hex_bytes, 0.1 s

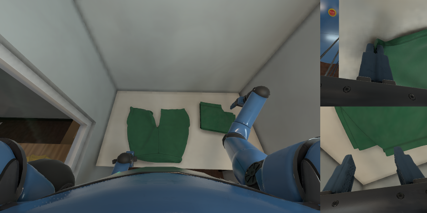R 547 704 434, 6 98 16, -94 0 35, 66. L -201 931 143, 0 98 18, 2 -18 98, 3. Base. Head 0 57. Camera 957, 0 84 54, 100 0 0

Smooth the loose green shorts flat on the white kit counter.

8008008008008008004C17C18098017FE80181EFAE811824821800800
